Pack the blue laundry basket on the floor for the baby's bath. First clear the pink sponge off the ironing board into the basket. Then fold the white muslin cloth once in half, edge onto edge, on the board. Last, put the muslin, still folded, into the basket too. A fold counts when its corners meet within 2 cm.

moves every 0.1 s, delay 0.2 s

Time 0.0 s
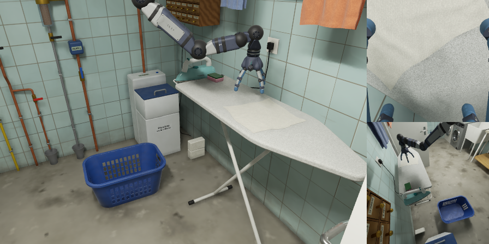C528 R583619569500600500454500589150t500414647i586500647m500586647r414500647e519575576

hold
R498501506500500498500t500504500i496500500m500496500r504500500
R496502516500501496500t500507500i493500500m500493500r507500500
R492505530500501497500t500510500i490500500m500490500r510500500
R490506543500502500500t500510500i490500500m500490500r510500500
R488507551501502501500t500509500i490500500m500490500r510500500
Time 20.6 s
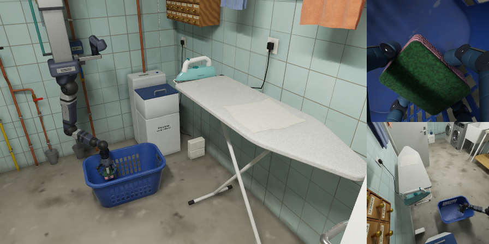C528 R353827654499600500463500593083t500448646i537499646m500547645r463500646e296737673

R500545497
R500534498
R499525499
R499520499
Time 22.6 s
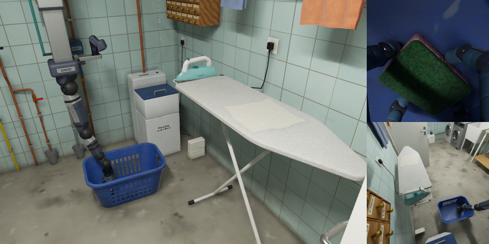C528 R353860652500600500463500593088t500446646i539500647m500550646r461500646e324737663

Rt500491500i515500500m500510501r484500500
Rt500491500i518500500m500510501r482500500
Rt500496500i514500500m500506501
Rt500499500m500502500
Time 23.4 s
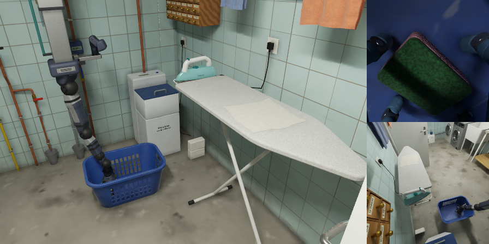C528 R353860652500600500463500593109t500436646i561500647m500561646r440500646e324737663

Rt500502500
R500499500t500501500
R501489500
R500477500
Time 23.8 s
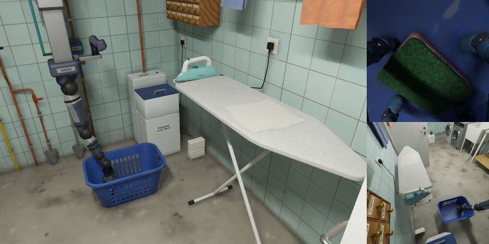C528 R353860652500600500463500593106t500439646i561500647m500561646r440500646e324737663

R497471501
R498466500
R501460499
R501454500
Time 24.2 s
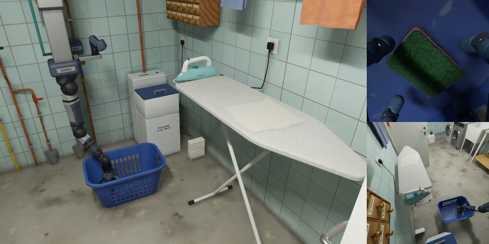C528 R353850653500600500464500593106t500439646i561500647m500561646r440500646e312738668

R499451501
R500450500
R501449500
R501449500
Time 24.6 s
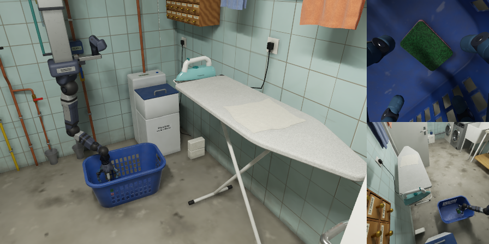C528 R353827652500600499464501593106t500439646i561500647m500561646r440500646e296736673

R500449500
R502449498
R507449497
R513451495500500500500
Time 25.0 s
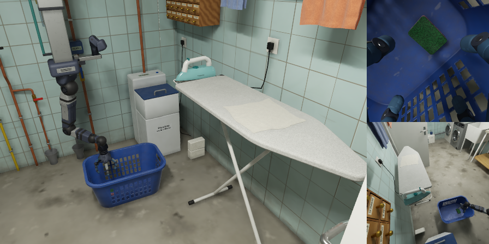C528 R353808652501600500463501593106t500439646i561500647m500561646r440500646e291735675

R519453494500500498500
R524456491498500494500
R529459489497500491500
R533463488497500491500
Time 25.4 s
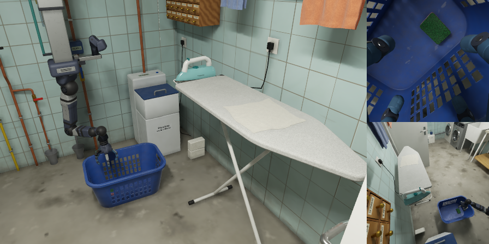C528 R361785650505600498464504593106t500439646i561500647m500561646r440500646e296737674

R533469488497500492500
R521482492
R506494498
hold
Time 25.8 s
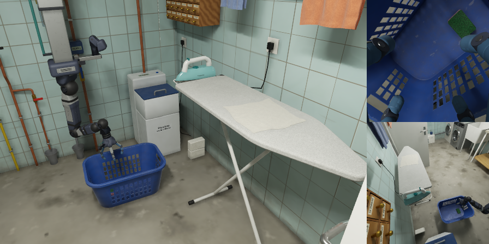C528 R373773645516599494464511593106t500439646i561500647m500561646r440500646e304738671

R499500500
hold
R501497500
R500494500e499494500
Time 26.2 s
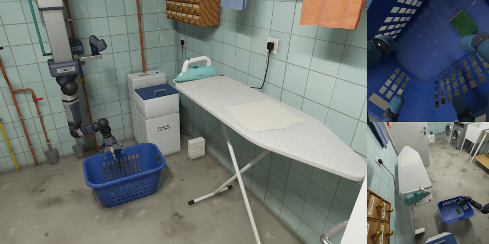C528 R373772645516599494464511593106t500439646i561500647m500561646r440500646e306738670

R500490500e499488501
R500486500e498483501
R500482500e499481500
R500478500e500479500
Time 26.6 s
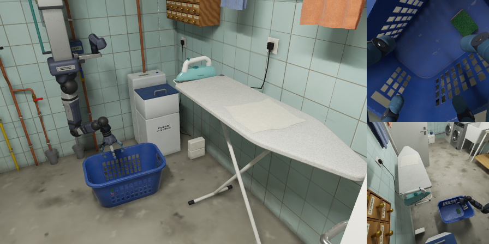C528 R373768645516599494464511593106t500439646i561500647m500561646r440500646e306734670

R500474500e501479500
R500472500e502479499
R500476500e501479500
R500479500e500479500
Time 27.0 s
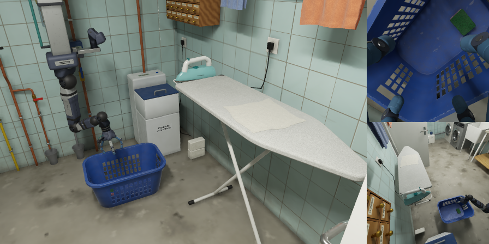C528 R373758645516599494464511593106t500439646i561500647m500561646r440500646e306727670

R500480500e499479500
R500479500e500479500
R500478500e500479500
R500479500e500479500
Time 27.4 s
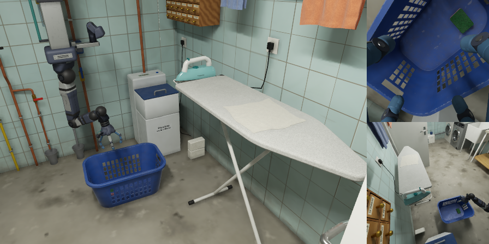C528 R373748645516599494464511593106t500439646i561500647m500561646r440500646e307716670

R500479500e500479500
R500480500e499479500
R500478500e500479500
R500479500e500479500
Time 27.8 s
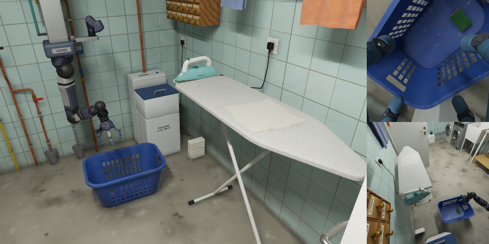C528 R373739645516599494464511593106t500439646i561500647m500561646r440500646e307707670

R501480500e499479500
R500479500e499479500
R500479500e499479500
R500479500e499479500
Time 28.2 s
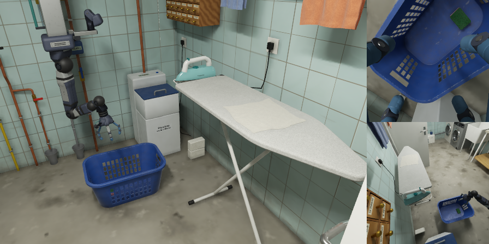C528 R373731645516599494464511593106t500439646i561500647m500561646r440500646e307700670

R500479500e499479500
R500478500e500479500
R500479500e500479500
R500480500e499479500
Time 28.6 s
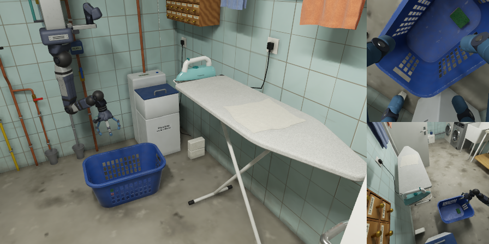C528 R373722645516599494464511593106t500439646i561500647m500561646r440500646e307691670

R500479500e499479500
R500479500e500479500
R500479500e499479500
R500479500e499479500
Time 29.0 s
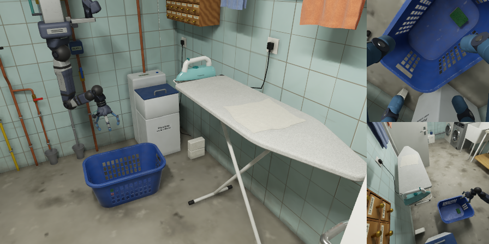C528 R373713645516599494464511593106t500439646i561500647m500561646r440500646e307681670

R500478500e500479500
R501480500e499479500
R500484500e497478501
R500488500e497482501
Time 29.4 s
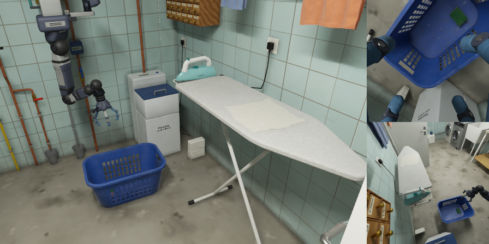C528 R373703645516599494464511593106t500439646i561500647m500561646r440500646e307670670

R500492500e498489501
hold
hold
hold
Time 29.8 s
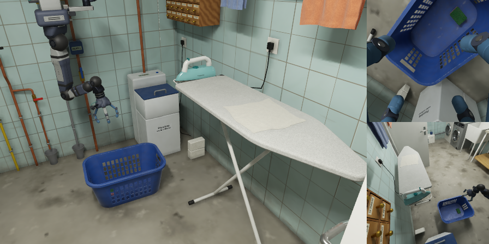C528 R373699645516599494464511593106t500439646i561500647m500561646r440500646e306665670

hold
hold
R500498500
R500494500e500495500
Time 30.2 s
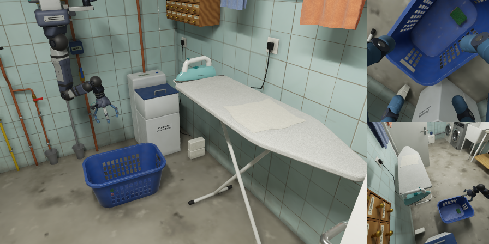C528 R373699645516599494464511593106t500439646i561500647m500561646r440500646e306665670

R500489500e499489500
R500486500e499485500
R500483500e499482500
R500478500e500479500
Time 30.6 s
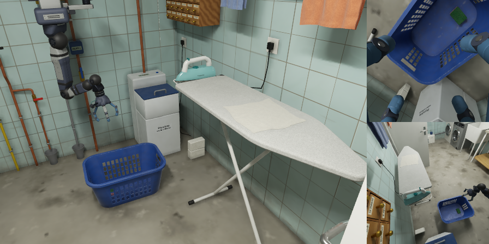C528 R373695645516599494464511593106t500439646i561500647m500561646r440500646e306661670

R500474500e501478500
R500473500e502479499
R500475500e501479500
R500478499e500479500
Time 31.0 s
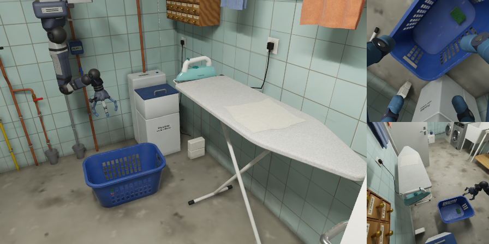C528 R373686645516599494464511593106t500439646i561500647m500561646r440500646e306654670

R500479500e499479500
R500479500e499479500
R500478500e500479500
R500479500e499479500
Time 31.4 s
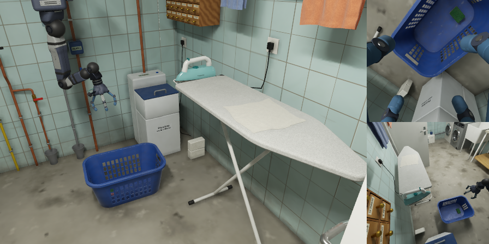C528 R373675645516599494464511593106t500439646i561500647m500561646r440500646e307643670

R500479500e500479500
R500480500e499479500
R500478500e500479500
R500479500e499479500
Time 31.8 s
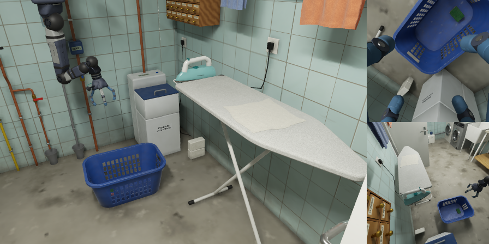C528 R373666645516599494464511593106t500439646i561500647m500561646r440500646e307634670

R500478500e500479500
R500479500e500479500
R501478500e500479500
R500480500e499479500
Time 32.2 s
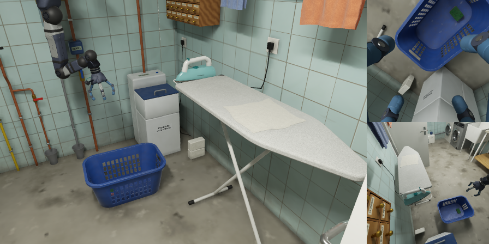C528 R373657645516599494464511593106t500439646i561500647m500561646r440500646e307625670

R500479500e499479500
R500479500e499479500
R500479500e499479500
R500480500e499479500
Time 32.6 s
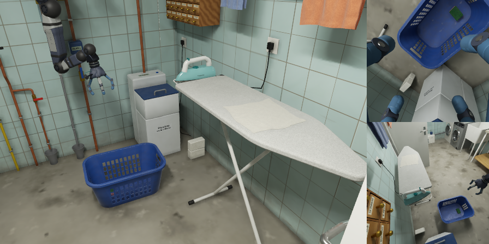C528 R373649645516599494464511593106t500439646i561500647m500561646r440500646e307618670

R500479500e500479500
R500478500e500479500
R500478500e500479500
R500479500e500479500
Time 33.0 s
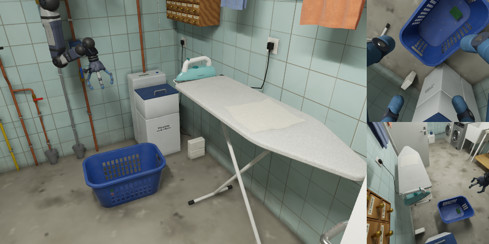C528 R373639645516599494464511593106t500439646i561500647m500561646r440500646e307606670

R500480500e499479500
R500481500e499479501
R500483500e498479501
R500487500e497481501
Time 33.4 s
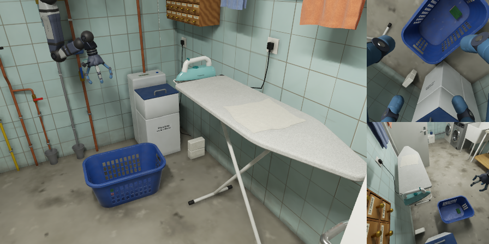C528 R373631645516599494464511593106t500439646i561500647m500561646r440500646e307600670

R500491500e498488501
hold
hold
hold
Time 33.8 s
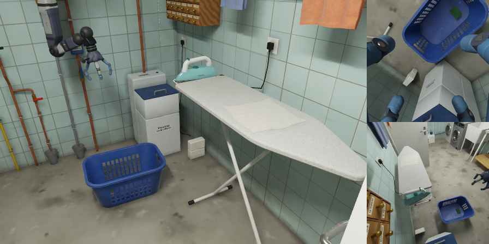C528 R373626645516599494464511593106t500439646i561500647m500561646r440500646e306592670

B501498500
R500499500 B502495501
B503491501
B504486501
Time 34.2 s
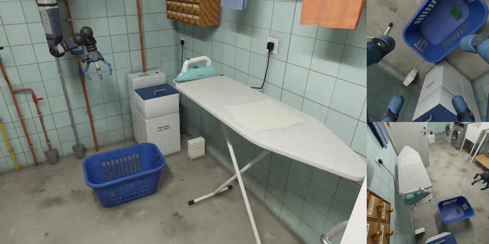C528 R374626645516599494464511593106t500439646i561500647m500561646r440500646e306592670

B506481502
B508477503
B509473503
B510469503
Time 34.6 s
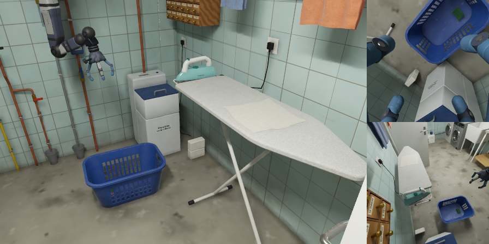C528 R379626640516599494464511593106t500439646i561500647m500561646r440500646e310592666

B511465504
B513461505
B514457505
B516453505
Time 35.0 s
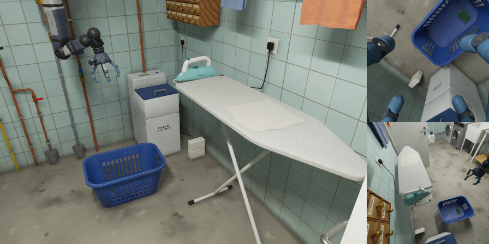C528 R389626631516599494463511592106t500439646i561500647m500561646r440500646e320592656

B517450505
B518447506
B518444506
B519441506
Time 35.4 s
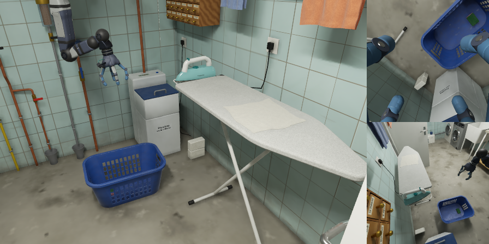C528 R405626617516599495461511592106t500439646i561500647m500561646r440500646e335592642

B520439507
B521436507
B522434507
B523432507
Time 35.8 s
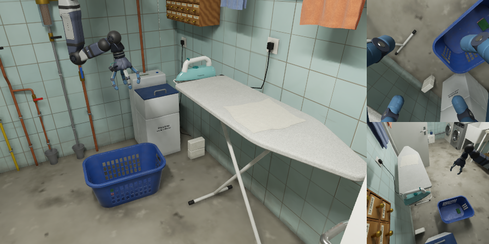C528 R425626600516599495460511591106t500439646i561500647m500561646r440500646e355592624

B523431508
B523430508
B524429508
B524428508
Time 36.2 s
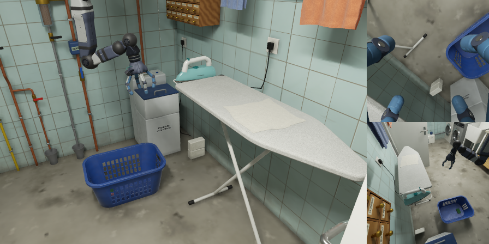C528 R449626581516599495458511590106t500439646i561500647m500561646r440500646e377592604

B524427508
B524427508
B525428508
B524428508
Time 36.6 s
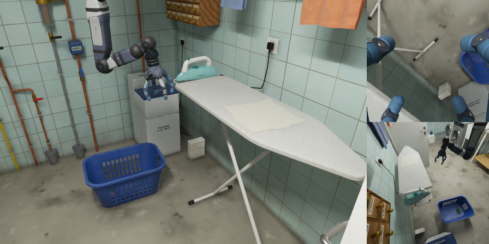C528 R478626559516599496455511589106t500439646i561500647m500561646r440500646e409592577

B524429508
B523430508
B523431508
B523432507
